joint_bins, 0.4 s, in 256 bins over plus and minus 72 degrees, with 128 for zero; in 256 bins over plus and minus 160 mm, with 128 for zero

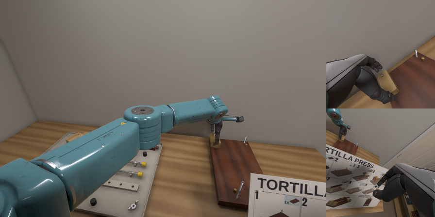R joints 95 47 -47 130 76 -115 70, 420 -201 304, 0 0 -100, 100 0 0, 7, tips 15 31 124, 15 63 125, 7 44 74. L joints 90 18 -86 41 56 -58 65, 741 234 75, 7 -14 -99, -87 -49 0, 78, tips 15 0 124, 24 -93 125, 6 -93 125. Torso joints 293. Base. Head 40 28. Camera 144 58 517, 68 56 -47, 64 -77 0

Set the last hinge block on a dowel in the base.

128 128 128 128 128 128 128 19 128 128 128 128 128 128 128 128 128 130 145 127 172 120 111 151 209 128 128 128 128 128 128 128 128 128 128 128 128 128 128 128
